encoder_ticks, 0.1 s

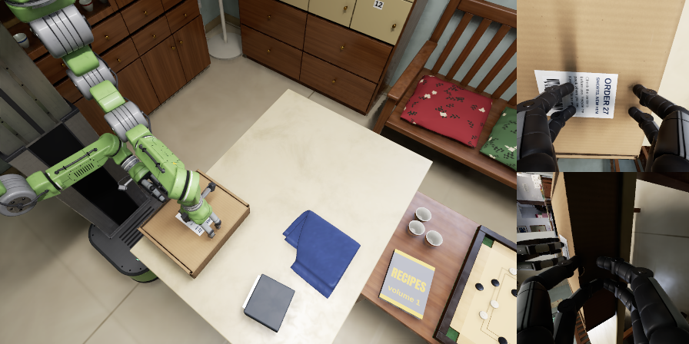R joints -83 -17 25 77 89 99 60, 336 112 48, 87 -1 -49, -49 0 -87, 19, tips 19 -35 147, 18 0 144, -18 7 146, -18 -6 146. L joints -11 -4 59 45 43 -124 -125, 530 112 89, 1 0 -100, 100 2 1, 79, tips 18 48 147, 18 -47 147, -18 -48 147, -18 47 147. Torso joints 746. Base. Camera 904 -46 995, -33 40 -86, 80 61 -2
1103,1859,2336,2922,3060,3170,2736,19,19,-35,147,18,0,144,-18,7,146,-18,-6,146,1926,2006,2724,2558,2541,635,628,79,18,48,147,18,-47,147,-18,-48,147,-18,47,147,746,0,0,2048

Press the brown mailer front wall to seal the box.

1099,1853,2339,2928,3065,3176,2731,12,19,-29,146,18,-1,143,-18,0,143,-18,1,143,1926,2005,2717,2559,2537,643,623,80,18,48,147,18,-48,147,-18,-48,147,-18,46,148,746,0,0,2048
